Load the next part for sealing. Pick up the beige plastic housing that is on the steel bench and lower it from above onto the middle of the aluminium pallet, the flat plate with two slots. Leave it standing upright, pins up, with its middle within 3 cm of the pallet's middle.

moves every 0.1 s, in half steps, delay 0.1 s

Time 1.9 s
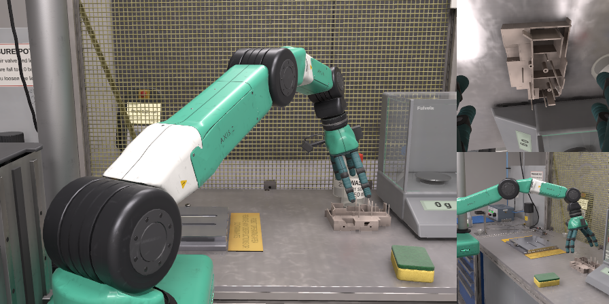C512 R573576514531595506504492600126t518426647i518574647m482574647r482426647e511508447

R501500503
hold
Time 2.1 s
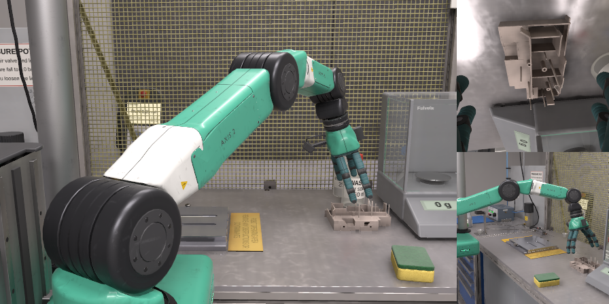C512 R573576514531595506504492600126t518426647i518574647m482574647r482426647e512510448

hold
R504510501
R509526503
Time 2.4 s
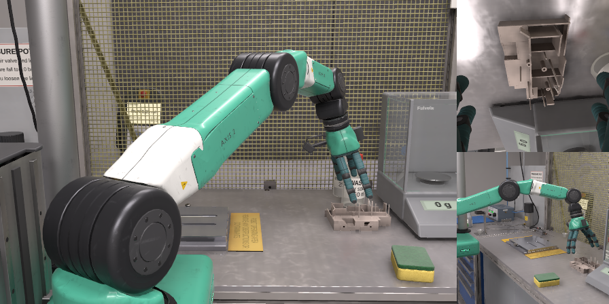C512 R573576514531595506504492600126t518426647i518574647m482574647r482426647e512510448

R519550506501502498500
R527570507
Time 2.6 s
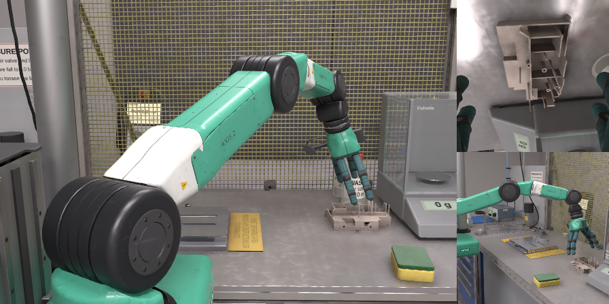C512 R574578515531595506504492600126t518426647i518574647m482574647r482426647e513512448

R526572505499500497500
R522558503
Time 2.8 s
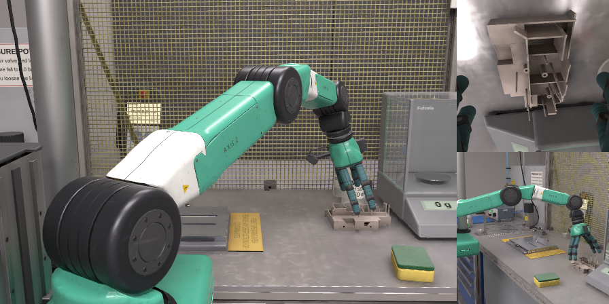C512 R576586515532595506505492600126t518426647i518574647m482574647r482426647e515518449

R516540503501500498500
R512530502
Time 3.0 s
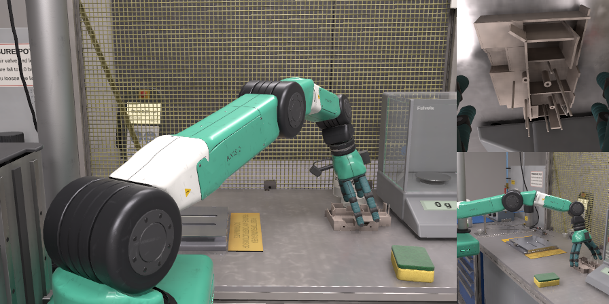C512 R579592516532594506504493600126t518426647i518574647m482574647r482426647e516524450

R508518503
hold
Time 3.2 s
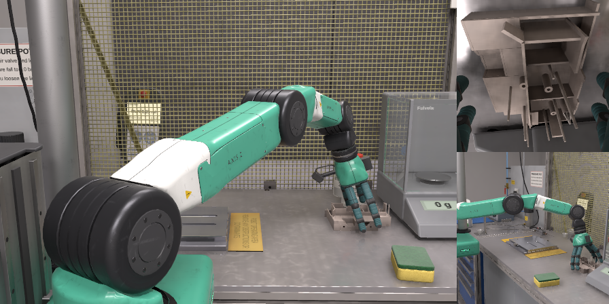C512 R580595516533594506504492600126t518426647i518574647m482574647r482426647e517527451

hold
Rt500501500i500499500m500499500r500501500
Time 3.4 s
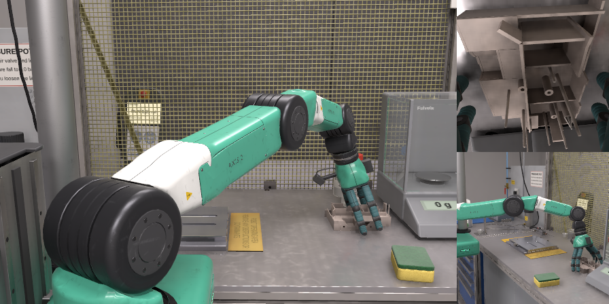C512 R581596516533594506504492600126t518426647i518574647m482574647r482426647e517528451

Rt500512500i500488500m500488500r500512500
hold
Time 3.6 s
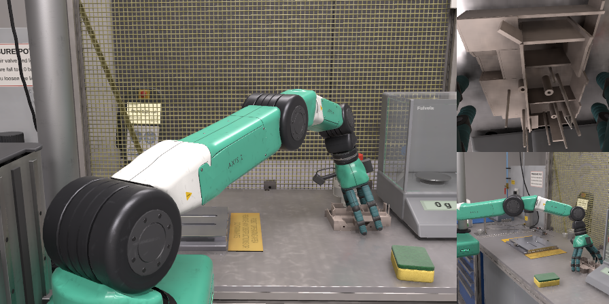C512 R581596516533594506504492600126t518427647i518572647m482572647r482428647e517528451

Rt500510499i500490499m500490499r500510499
Rt500507499i500490499m500490499r500510499
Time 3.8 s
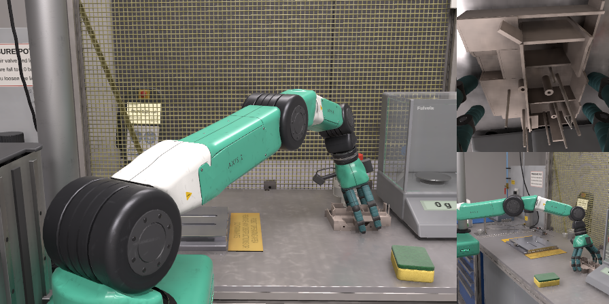C512 R581596516533594506504492600109t518437647i518562647m482562647r482438647e517528451

Rt500506500i500490500m500490500r500510500
Rt500506500i500495500m500495500r500505500
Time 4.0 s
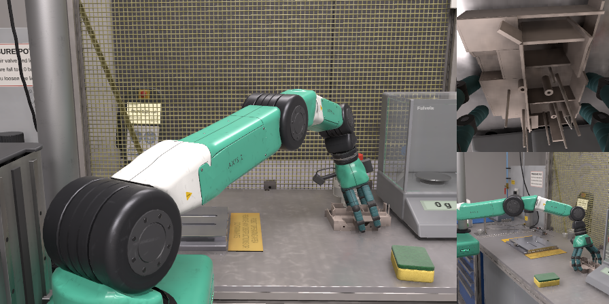C512 R581596516533594506504492600099t518442646i518557646m482557646r482443646e517528451

Rt500506500i500499500m500499500r500501500
Rt500502502i500487501m500487501r500513501
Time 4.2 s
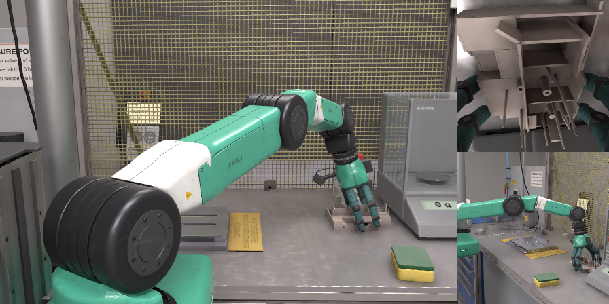C512 R580596516533594506504492600095t518444646i518555646m482555646r482445646e517528451

Rt500515502i500467498m500467498r500532498
Rt500528499i500451491m500450491r500548491
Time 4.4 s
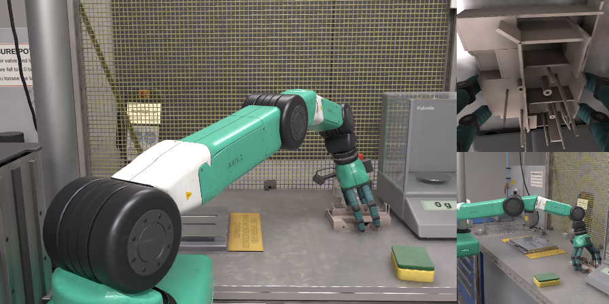C512 R580596516533594506504492600094t518443647i518553647m482554647r482446647e517528451

Rt500532498i500451490m500451490r500552490
hold
R500496500t500530498i500455491m500454491r500549491
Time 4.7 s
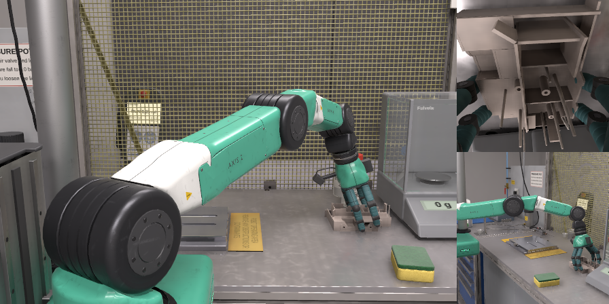C512 R580596516533594506504492600091t518444647i518551647m482552647r482446647e517528451

R500486500t500527499i500458493m500457493r500546493
R496466501t500524500i500462495m500461495r500542495
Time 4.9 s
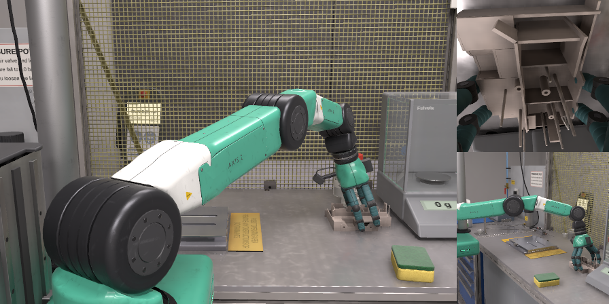C512 R580596516533594506504492600091t518444647i518551647m482552647r482446647e517528451

R489446501t500521500i500465496m500465496r500538496
R478434501t500519500i500468497m500467497r500536497
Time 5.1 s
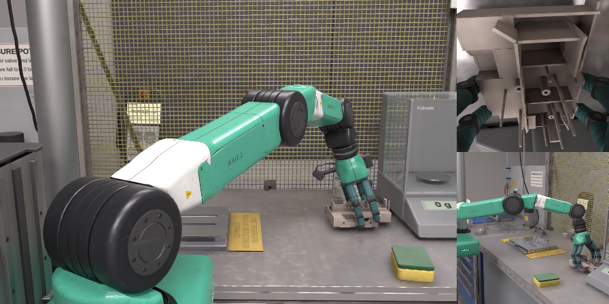C512 R580592516533594506504492600091t518444647i518551647m482552647r482446647e517526451

R470436500t500518500i500470497m500469497r500534497
R469450498t500517501i500471498m500470498r500533498
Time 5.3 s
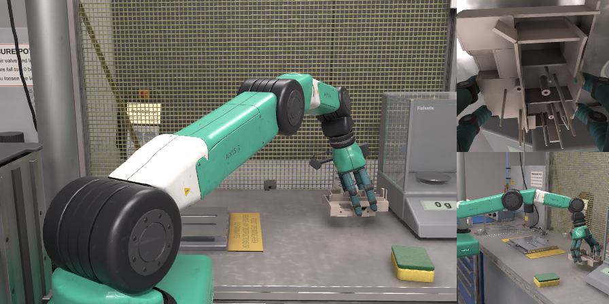C512 R577585516533594506504492600092t518444647i518551647m482552647r482446647e515521450

R473470497i500472498m500471498r500532498
R482484498t500516501m500472498
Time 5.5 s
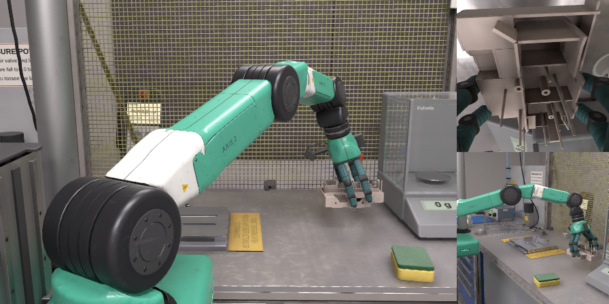C512 R574580516533594506504492600092t518444647i518551647m482552647r482445647e513515449

hold
Rt500517501i500471498m500471498r500534498
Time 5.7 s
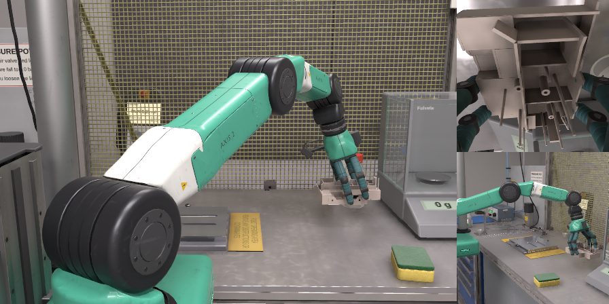C512 R573579516533594506504492600092t518444647i518551647m482552647r482445647e512512449

hold
R500500500t500518500i500470497m500469497r500535497
R489498501
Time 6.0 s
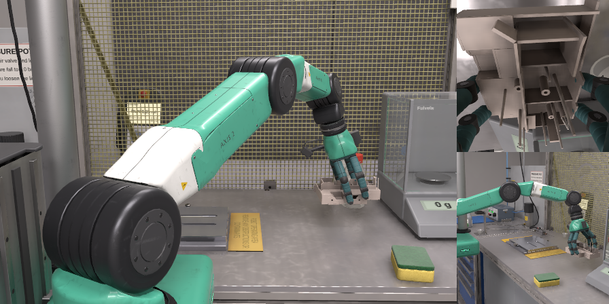C512 R573579516533594506504492600092t518444648i518551647m482552647r482445647e511512449

R473496499t500519500i500469497m500468497r500536496
R450492498
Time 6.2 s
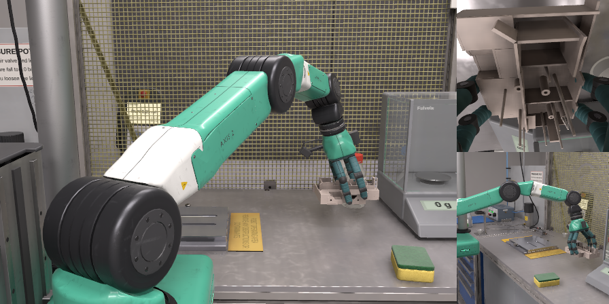C512 R571579516533594506505492600092t518444647i518551647m482552647r482445647e511511449

R425492498m500469497r500535497
R408490496
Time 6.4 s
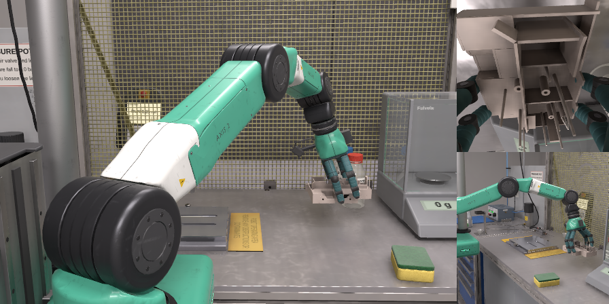C512 R565578516533594506504492600092t518444647i518551647m482552647r482446647e508507448

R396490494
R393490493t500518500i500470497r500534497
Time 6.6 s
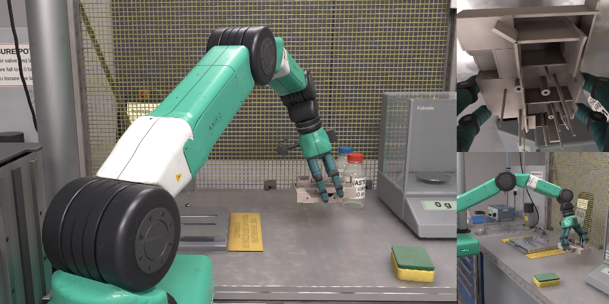C512 R555577515533594506504492600092t518444647i518551647m482552647r482446647e503500447

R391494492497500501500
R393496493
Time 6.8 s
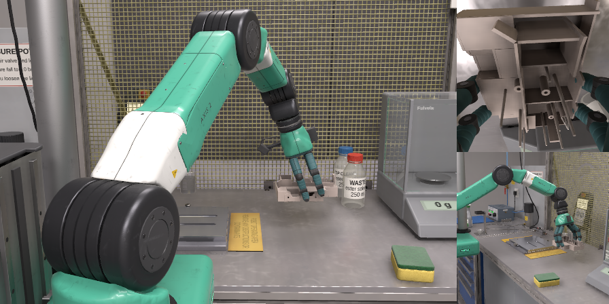C512 R544576515533594506504492600092t518444647i518551647m482552647r482446647e496493446

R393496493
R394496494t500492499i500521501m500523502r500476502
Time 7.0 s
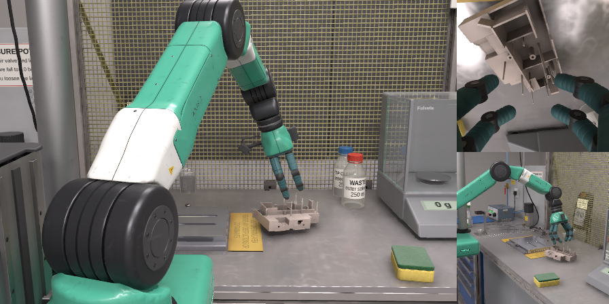C512 R532576514533594506504493600050t518460648i518526645m482525644r482476644e490489445

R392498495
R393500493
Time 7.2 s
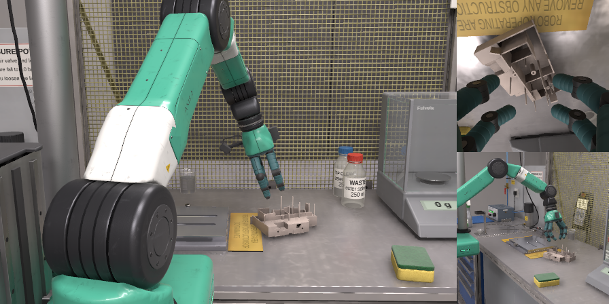C512 R521575513533594506504493600065t518455647i518536647m482535647r482465647e484485444

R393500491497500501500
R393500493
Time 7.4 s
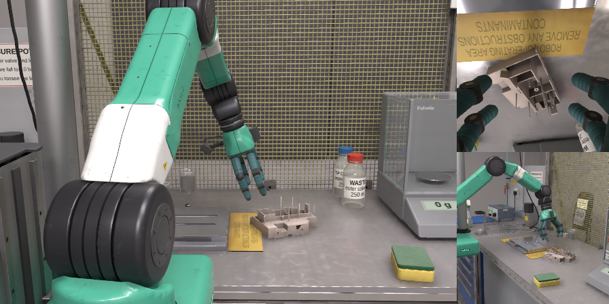C512 R510575512533594505504493600083t518450647i518549647m482549647r482451647e478483443

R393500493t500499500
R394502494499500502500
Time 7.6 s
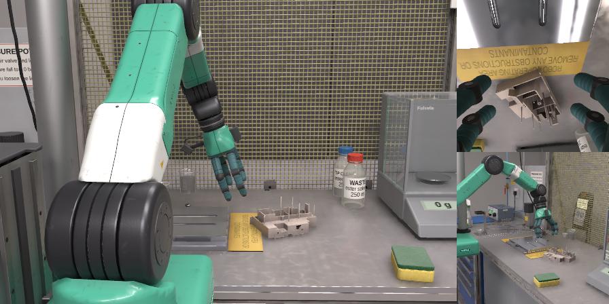C512 R498575512533594505504493600085t518450647i518550646m482550647r482449647e472481443

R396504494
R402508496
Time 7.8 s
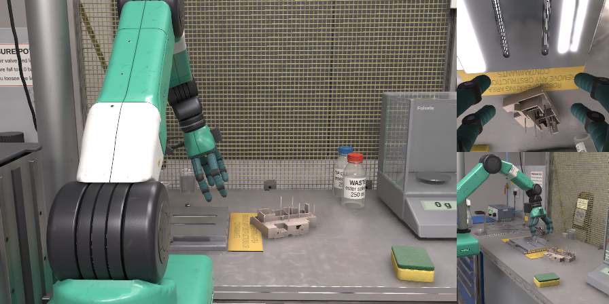C512 R487576511533594505504493600085t518449647i518550646m482550647r482449647e466480442

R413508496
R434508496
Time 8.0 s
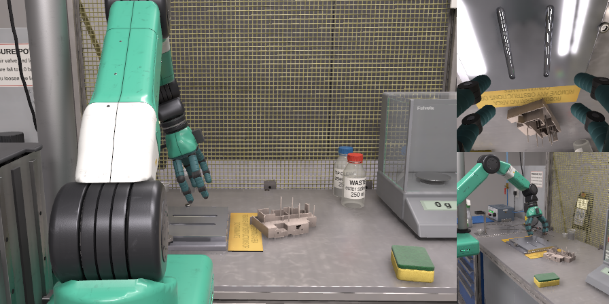C512 R477576511533594505504493600085t518449647i518550646m482550647r482449647e461480442

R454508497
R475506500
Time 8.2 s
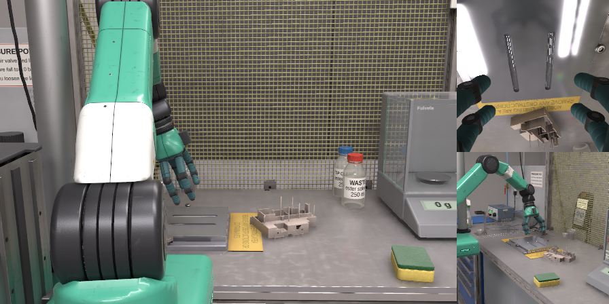C512 R471577510533594505504494600085t518449647i518550646m482550647r482449647e457480442

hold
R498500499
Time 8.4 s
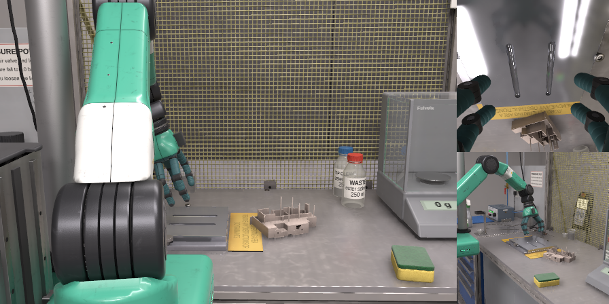C512 R469578510532594505504494600085t518449647i518550646m482550647r482449647e455480442

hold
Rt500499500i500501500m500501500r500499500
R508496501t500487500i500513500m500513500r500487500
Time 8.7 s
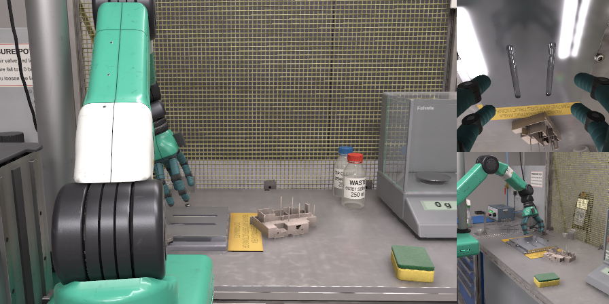C512 R469578510532595505504494600085t518449647i518551646m482550647r482449647e455480442

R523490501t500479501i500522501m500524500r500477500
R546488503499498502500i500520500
